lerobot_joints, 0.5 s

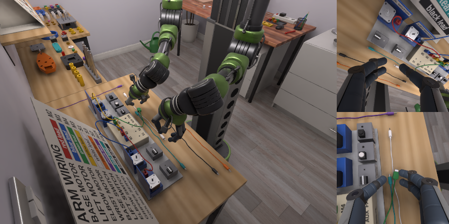R joints -44 3 79 -45 -75 -135, 416 -54 878, -7 -46 -89, -100 4 6, 26, tips 0 -22 145, 12 21 147, -12 21 147. L joints 22 -4 104 50 -92 103, 463 258 979, 7 -16 -98, 48 -86 18, 26, tips 0 22 145, 12 -21 147, -12 -21 147. Torso joints 795. Base. Camera 722 606 1502, -43 -57 -70, -81 59 2
{"right_j1.pos": -44.1, "right_j2.pos": 2.8, "right_j3.pos": 79.4, "right_j4.pos": -44.5, "right_j5.pos": -75.1, "right_j6.pos": -135.5, "right_grip.pos": 21, "right_thumb_x.pos": 0.0, "right_thumb_y.pos": -22.1, "right_thumb_z.pos": 145.4, "right_index_x.pos": 11.5, "right_index_y.pos": 20.9, "right_index_z.pos": 146.8, "right_middle_x.pos": -11.5, "right_middle_y.pos": 21.0, "right_middle_z.pos": 146.8, "left_j1.pos": 21.9, "left_j2.pos": -3.6, "left_j3.pos": 104.4, "left_j4.pos": 49.8, "left_j5.pos": -92.2, "left_j6.pos": 103.2, "left_grip.pos": 21, "left_thumb_x.pos": 0.0, "left_thumb_y.pos": 22.3, "left_thumb_z.pos": 145.3, "left_index_x.pos": 11.5, "left_index_y.pos": -20.9, "left_index_z.pos": 146.8, "left_middle_x.pos": -11.5, "left_middle_y.pos": -21.1, "left_middle_z.pos": 146.7, "t1.pos": 794.9, "forward.pos": 0.0, "left.pos": 0.0, "turn_left.pos": 0.0}

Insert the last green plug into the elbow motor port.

{"right_j1.pos": -46.3, "right_j2.pos": 9.0, "right_j3.pos": 67.1, "right_j4.pos": -42.7, "right_j5.pos": -78.1, "right_j6.pos": -148.2, "right_grip.pos": 20, "right_thumb_x.pos": 0.0, "right_thumb_y.pos": -22.2, "right_thumb_z.pos": 145.4, "right_index_x.pos": 11.5, "right_index_y.pos": 21.0, "right_index_z.pos": 146.7, "right_middle_x.pos": -11.5, "right_middle_y.pos": 20.6, "right_middle_z.pos": 146.7, "left_j1.pos": 21.9, "left_j2.pos": -3.6, "left_j3.pos": 104.4, "left_j4.pos": 49.8, "left_j5.pos": -92.2, "left_j6.pos": 103.2, "left_grip.pos": 21, "left_thumb_x.pos": 0.0, "left_thumb_y.pos": 22.8, "left_thumb_z.pos": 145.6, "left_index_x.pos": 11.5, "left_index_y.pos": -20.6, "left_index_z.pos": 146.7, "left_middle_x.pos": -11.5, "left_middle_y.pos": -21.2, "left_middle_z.pos": 146.7, "t1.pos": 794.9, "forward.pos": -0.1, "left.pos": 0.0, "turn_left.pos": 0.0}
